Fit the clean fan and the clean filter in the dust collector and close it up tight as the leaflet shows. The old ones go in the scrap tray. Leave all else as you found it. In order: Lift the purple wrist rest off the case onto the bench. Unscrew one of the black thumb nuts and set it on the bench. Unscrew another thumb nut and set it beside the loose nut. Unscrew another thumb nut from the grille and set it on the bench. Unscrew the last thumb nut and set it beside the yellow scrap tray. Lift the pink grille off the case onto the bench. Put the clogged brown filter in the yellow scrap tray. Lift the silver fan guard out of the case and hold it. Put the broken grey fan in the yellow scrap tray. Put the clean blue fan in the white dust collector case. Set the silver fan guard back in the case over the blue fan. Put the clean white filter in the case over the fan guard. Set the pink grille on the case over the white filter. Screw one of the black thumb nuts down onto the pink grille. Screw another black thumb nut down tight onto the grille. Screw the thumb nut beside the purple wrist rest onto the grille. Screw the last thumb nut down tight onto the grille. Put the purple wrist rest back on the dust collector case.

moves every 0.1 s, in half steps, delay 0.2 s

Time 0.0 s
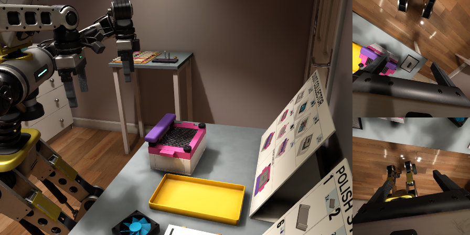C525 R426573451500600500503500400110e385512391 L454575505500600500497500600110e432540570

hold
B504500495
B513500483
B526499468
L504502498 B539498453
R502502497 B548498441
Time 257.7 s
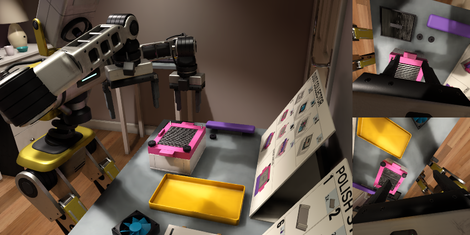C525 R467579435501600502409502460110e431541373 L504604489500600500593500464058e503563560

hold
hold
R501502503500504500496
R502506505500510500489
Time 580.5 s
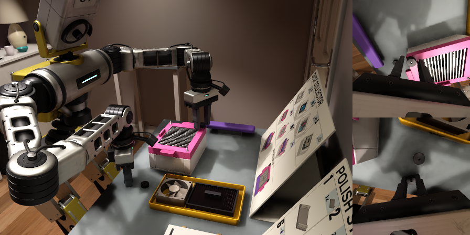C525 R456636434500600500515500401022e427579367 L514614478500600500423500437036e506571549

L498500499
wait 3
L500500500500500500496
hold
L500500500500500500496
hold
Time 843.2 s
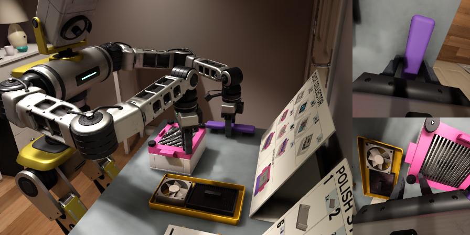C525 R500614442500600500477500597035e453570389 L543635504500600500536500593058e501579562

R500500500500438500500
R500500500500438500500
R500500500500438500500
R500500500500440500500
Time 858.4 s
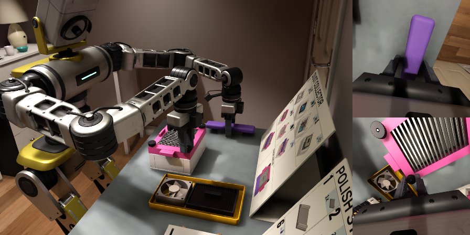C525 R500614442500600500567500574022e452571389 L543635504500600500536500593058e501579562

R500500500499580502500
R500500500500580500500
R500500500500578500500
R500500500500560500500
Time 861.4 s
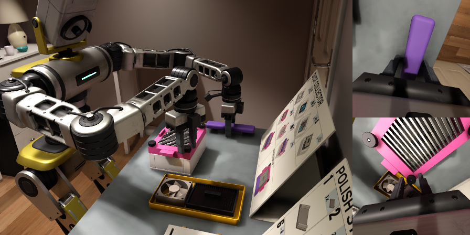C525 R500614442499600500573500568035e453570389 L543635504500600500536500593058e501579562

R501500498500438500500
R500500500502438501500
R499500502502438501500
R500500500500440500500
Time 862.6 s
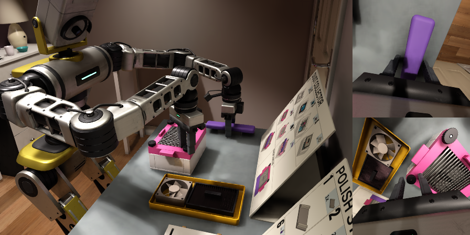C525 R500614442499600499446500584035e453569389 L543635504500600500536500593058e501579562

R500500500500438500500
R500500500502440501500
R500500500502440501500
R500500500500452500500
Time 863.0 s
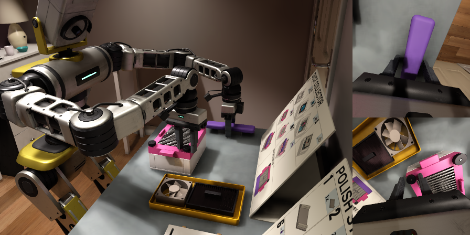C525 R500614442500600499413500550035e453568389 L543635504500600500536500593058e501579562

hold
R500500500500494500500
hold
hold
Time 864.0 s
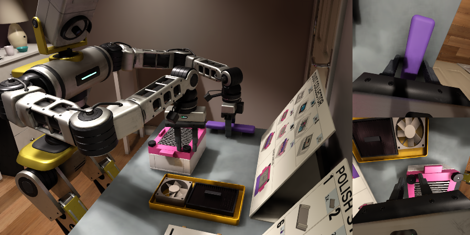C525 R500614442499600499402500519035e453568389 L543635504500600500536500593058e501579562

hold
R500500500500500500496
hold
R500500500500500500496
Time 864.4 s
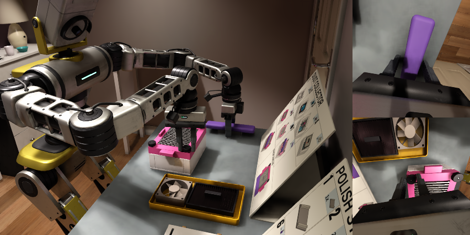C525 R500614442499600499402500519027e453568389 L543635504500600500536500593058e501579562

hold
R500500500500500500496
hold
hold
hold
R500500500500500500505
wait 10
R500500500500518500500
R500500500500550500500
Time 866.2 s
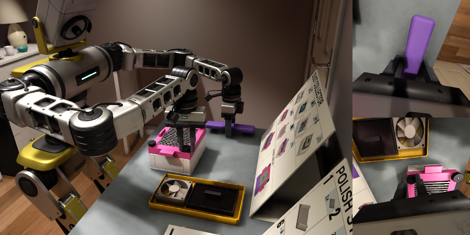C525 R500614442499600499402500519022e453568389 L543635504500600500536500593058e501579562

R500500500500572500500
R500500500500580500500
R500500500500580500500
R500500500500578500500
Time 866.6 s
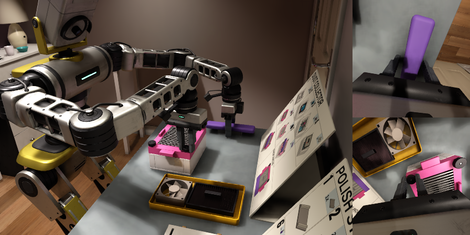C525 R500614442499600500417500555022e453568389 L543635504500600500536500593058e501579562

R500500500500578500500
R500500500498580499500
R500500500500580500500
R500500500500580500500
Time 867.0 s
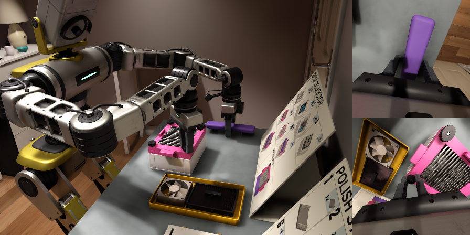C525 R500614442499600500462500593022e453569389 L543635504500600500536500593058e501579562

R500500500500580500500
R500500500500578500500
R500500500500578500500
R500500500500580500500
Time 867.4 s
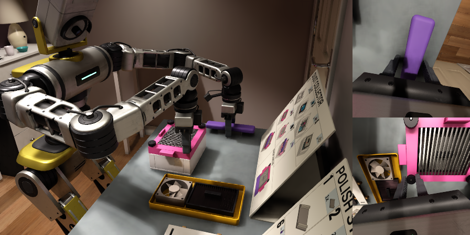C525 R500614442499600500521500598022e452570389 L543635504500600500536500593058e501579562

R500500500500580500500
R500500500500578500500
R500500500500578500500
R500500500500580500500
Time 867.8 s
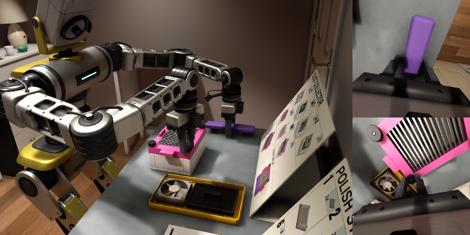C525 R500614442500600501573500569022e452570389 L543635504500600500536500593058e501579562

R500500500500580500500
R500500500500580500500
R500500500500580500500
R500500500500560500500
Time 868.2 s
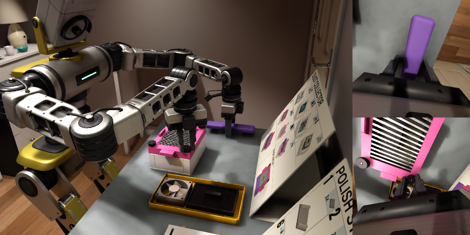C525 R500615442500600501599500516022e452571389 L543635504500600500536500593058e501579562

R500500500500528500500
hold
hold
R500500500500500500515
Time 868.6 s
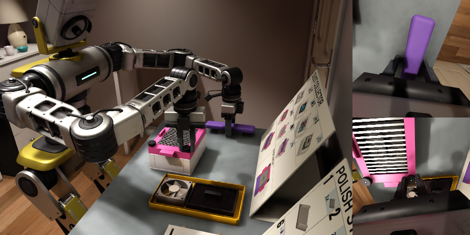C525 R500615442500600501598500481022e452572389 L543635504500600500536500593058e501579562

R500500500500500500514
hold
hold
hold
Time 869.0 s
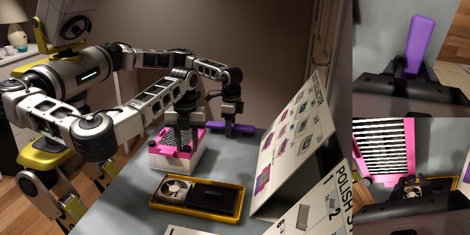C525 R500615442500600501598500481036e452572389 L543635504500600500536500593058e501579562

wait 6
R500500500500486500500
R500500500500462500500
R500500500500444500500
R500500500500438500500
R500500500500438500500
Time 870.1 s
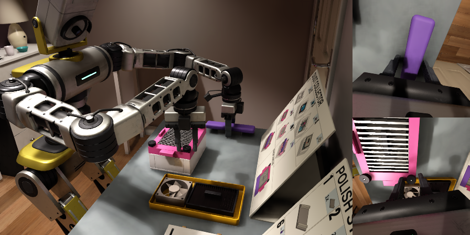C525 R500615442500600501600500494036e452571389 L543635504500600500536500593058e501579562

R500500500500440500500
R500500500500440500500
R500500500500438500500
R500500500500438500500
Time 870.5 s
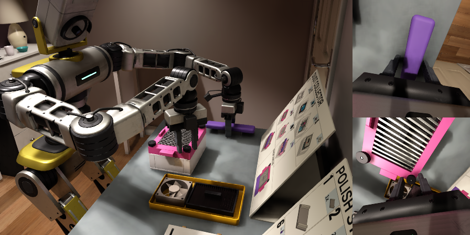C525 R500615442500600501592500539036e452571389 L543635504500600500536500593058e501579562

R500500500500438500500
R500500500500440500500
R501500498500440500500
R500500500500438500500
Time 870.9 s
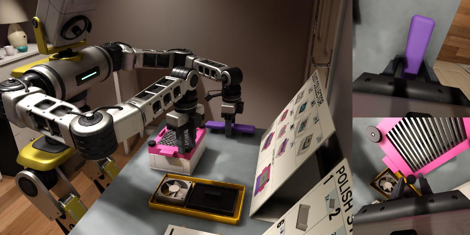C525 R500615442499600501564500577036e452570389 L543635504500600500536500593058e501579562

R498500499500438500500
R500500500500438500500
R500500500500440500500
R500500500500440500500
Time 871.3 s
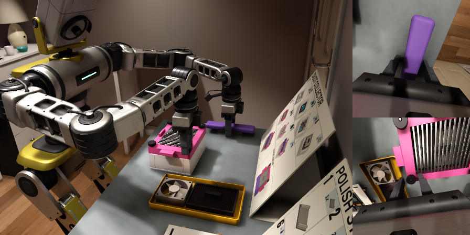C525 R500615442499600500523500597036e452570389 L543635504500600500536500593058e501579562

R500500500500438500500
R500500500500438500500
R500500500502438501500
R500500500502440501500
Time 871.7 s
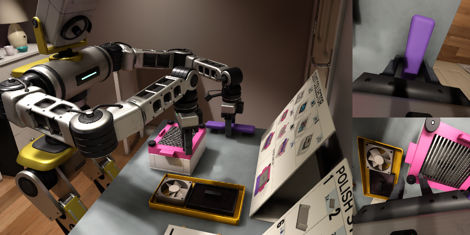C525 R500615442499600500477500597036e453569389 L543635504500600500536500593058e501579562

R500500500500440500500
R500500500500438500500
R500500500500438500500
R500500500500440500500
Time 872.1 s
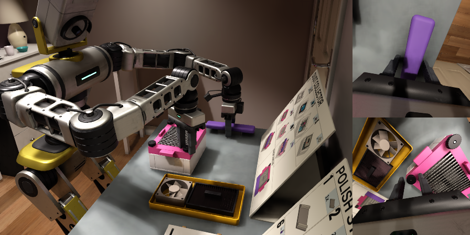C525 R500615442499600500436499577036e453569389 L543635504500600500536500593058e501579562

R500500500500440500500
R500500500500438500500
R500500500500452500500
R500500500500478500500
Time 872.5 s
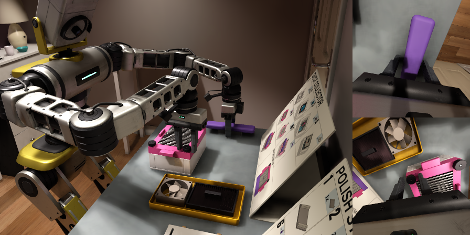C525 R500615442499600499408499540036e453568389 L543635504500600500536500593058e501579562

hold
hold
R500500500500500500500
hold
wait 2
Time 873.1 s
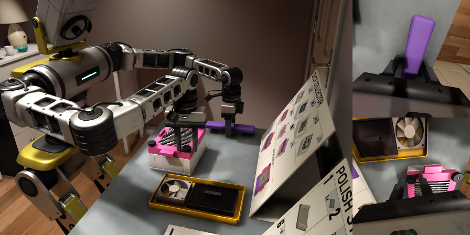C525 R500615442499600499402499519036e453568389 L543635504500600500536500593058e501579562

R500500500500500500496
hold
R500500500500500500496
hold
R500500500500500500496
hold
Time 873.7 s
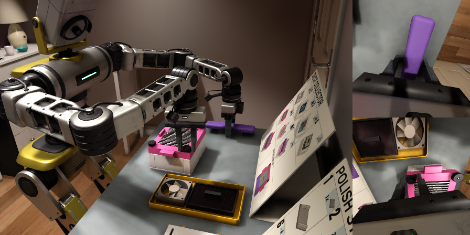C525 R500615442499600499402499519029e453568389 L543635504500600500536500593058e501579562

R500500500500500500496
hold
R500500500500500500496
hold
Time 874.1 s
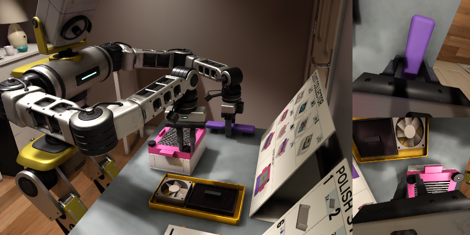C525 R500615442499600499402499519023e453568389 L543635504500600500536500593058e501579562

R500500500500500500496
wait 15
R500500500500518500500
R500500500500550500500
R500500500500572500500
R500500500500578500500
R500500500500578500500
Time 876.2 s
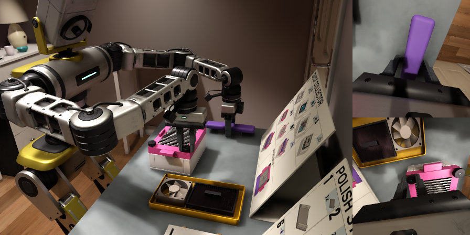C525 R500615442499600499407499536022e453568389 L543635504500600500536500593058e501579562

R500500500500580500500
R500500500500580500500
R500500500500580500500
R499500502500580500500
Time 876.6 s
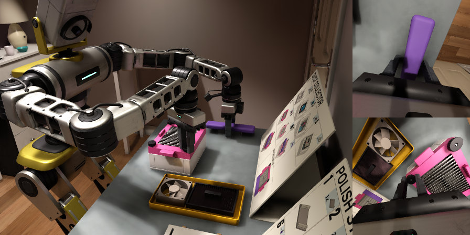C525 R500615442499600500443499582022e453569389 L543635504500600500536500593058e501579562

R499500502500578500500
R500500500500578500500
R500500500500580500500
R500500500500580500505
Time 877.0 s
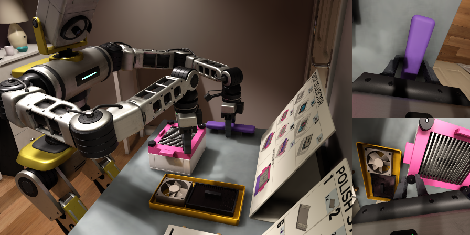C525 R500615442499600500499500600022e453569389 L543635504500600500536500593058e501579562

R500500500500580500500
R500500500500580500500
R500500500500568500500
R500500500500494500500
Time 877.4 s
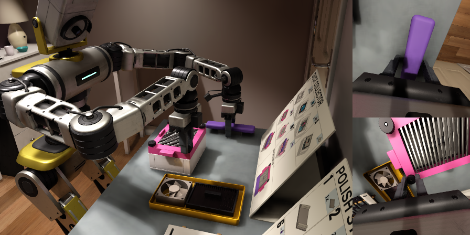C525 R500615442499600501555500583022e452570389 L543635504500600500536500593058e501579562

hold
hold
hold
hold
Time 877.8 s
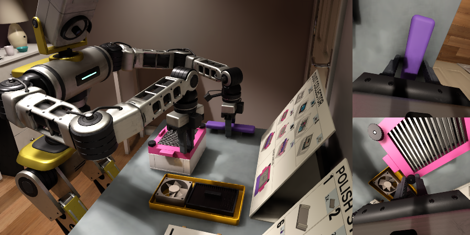C525 R500615442499600501566500576022e452570389 L543635504500600500536500593058e501579562

R500500500500500500515
R500500500500500500514
hold
hold
hold
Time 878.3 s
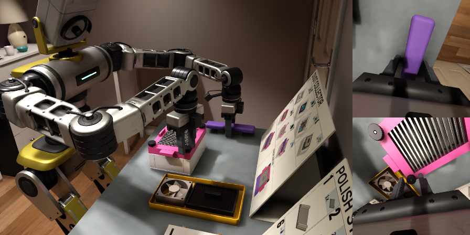C525 R500615442499600501565500576035e452570389 L543635504500600500536500593058e501579562

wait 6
R500500500500490500500
R500500500500466500500
R500500500500448500500
R500500500500440500500
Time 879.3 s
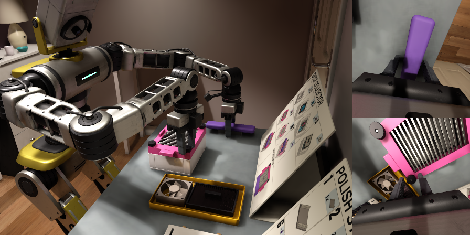C525 R500615442499600501560500580036e452570389 L543635504500600500536500593058e501579562

R500500500500438500500
R500500500500438500500
R500500500500440500500
R500500500500440500500
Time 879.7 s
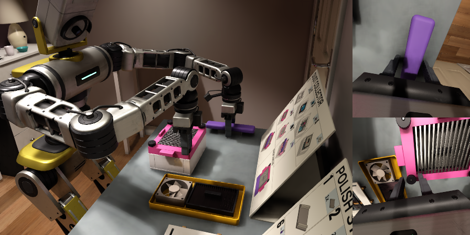C525 R500615442499600500519500598036e452570389 L543635504500600500536500593058e501579562

R500500500500438500500
R500500500500448500500
R500500500500472500500
hold
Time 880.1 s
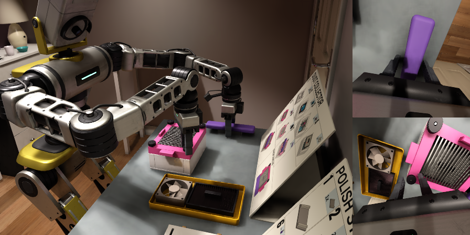C525 R500615442499600500474500597036e453569389 L543635504500600500536500593058e501579562

hold
hold
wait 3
R499500502500500500496
hold
